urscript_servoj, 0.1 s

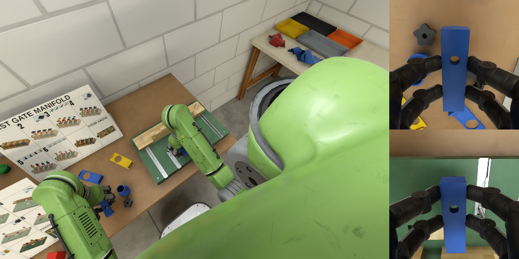R joints -2 -29 43 102 116 152 28, 364 -186 114, 0 0 -100, 0 100 0, 20, tips 19 -18 146, 18 18 146, -18 18 146, -18 -18 146. L joints -4 -32 48 98 118 150 32, 365 181 116, 0 0 -100, 0 100 0, 20, tips 18 18 146, 18 -18 146, -18 -18 146, -18 18 146. Torso joints 847. Base. Camera 84 -39 818, 40 -31 -86, -61 -79 0
servoj([-0.0399, -0.5148, 0.7421, 1.7726, 2.0230, 2.6611, 0.4921]) # right
rq_move(214) # right
set_thumb([0.019, -0.018, 0.146]) # right
set_index([0.018, 0.018, 0.146]) # right
set_middle([-0.018, 0.018, 0.146]) # right
set_ring([-0.018, -0.018, 0.146]) # right
servoj([-0.0615, -0.5602, 0.8320, 1.7101, 2.0640, 2.6159, 0.5516]) # left
rq_move(214) # left
set_thumb([0.018, 0.018, 0.146]) # left
set_index([0.018, -0.018, 0.146]) # left
set_middle([-0.018, -0.018, 0.146]) # left
set_ring([-0.018, 0.018, 0.146]) # left
set_torso([0.847])
set_base([0.000, 0.000, 0.0000])

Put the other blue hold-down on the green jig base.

servoj([-0.0454, -0.5154, 0.7422, 1.7746, 2.0211, 2.6620, 0.4961]) # right
rq_move(244) # right
set_thumb([0.019, -0.002, 0.139]) # right
set_index([0.018, -0.005, 0.136]) # right
set_middle([-0.018, -0.005, 0.136]) # right
set_ring([-0.018, 0.005, 0.136]) # right
servoj([-0.0549, -0.5621, 0.8323, 1.7113, 2.0661, 2.6144, 0.5471]) # left
rq_move(244) # left
set_thumb([0.018, 0.003, 0.140]) # left
set_index([0.018, 0.003, 0.137]) # left
set_middle([-0.018, 0.004, 0.137]) # left
set_ring([-0.018, -0.004, 0.136]) # left
set_base([-0.003, -0.051, -0.0024])
